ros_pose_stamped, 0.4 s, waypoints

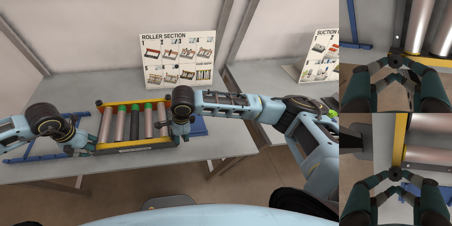R 374 -71 97, 0 0 -100, 99 12 0, 23, tips 18 -20 130, 19 19 131, -19 5 127, -19 -5 127. L 351 289 96, 0 0 -100, 11 -99 0, 24, tips 18 20 130, 19 -20 131, -19 -5 126, -19 5 126. Base. Camera 126 -6 612, 58 -7 -81, -11 -99 0
right_pose: {position: {x: 0.3737, y: -0.0714, z: 0.0966}, orientation: {x: 0.663, y: 0.749, z: 0.002, w: 0.001}}
right_gripper: {position: 0.0230}
right_thumb: {thumb_x: 0.0181, thumb_y: -0.0198, thumb_z: 0.1301}
right_index: {index_x: 0.0186, index_y: 0.0194, index_z: 0.1305}
right_middle: {middle_x: -0.0186, middle_y: 0.0052, middle_z: 0.1268}
right_ring: {ring_x: -0.0186, ring_y: -0.0051, ring_z: 0.1267}
left_pose: {position: {x: 0.3510, y: 0.2890, z: 0.0959}, orientation: {x: 0.998, y: 0.055, z: -0.001, w: 0.001}}
left_gripper: {position: 0.0238}
left_thumb: {thumb_x: 0.0183, thumb_y: 0.0199, thumb_z: 0.1302}
left_index: {index_x: 0.0186, index_y: -0.0201, index_z: 0.1309}
left_middle: {middle_x: -0.0186, middle_y: -0.0052, middle_z: 0.1261}
left_ring: {ring_x: -0.0186, ring_y: 0.0052, ring_z: 0.1261}
base: {forward: 0.0000, left: 0.0000, turn_left: 0.000}

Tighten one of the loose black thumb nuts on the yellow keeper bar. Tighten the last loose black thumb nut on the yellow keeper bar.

right_pose: {position: {x: 0.3714, y: -0.0721, z: 0.0962}, orientation: {x: 0.706, y: 0.708, z: 0.001, w: 0.001}}
right_gripper: {position: 0.0082}
right_thumb: {thumb_x: 0.0184, thumb_y: 0.0019, thumb_z: 0.1211}
right_index: {index_x: 0.0186, index_y: -0.0145, index_z: 0.1125}
right_middle: {middle_x: -0.0186, middle_y: -0.0139, middle_z: 0.1148}
right_ring: {ring_x: -0.0186, ring_y: 0.0139, ring_z: 0.1148}
left_pose: {position: {x: 0.3509, y: 0.2891, z: 0.0961}, orientation: {x: 0.998, y: 0.056, z: -0.001, w: 0.001}}
left_gripper: {position: 0.0092}
left_thumb: {thumb_x: 0.0182, thumb_y: -0.0034, thumb_z: 0.1206}
left_index: {index_x: 0.0186, index_y: 0.0161, index_z: 0.1118}
left_middle: {middle_x: -0.0186, middle_y: 0.0135, middle_z: 0.1148}
left_ring: {ring_x: -0.0186, ring_y: -0.0135, ring_z: 0.1148}
base: {forward: 0.0000, left: -0.0001, turn_left: 0.000}
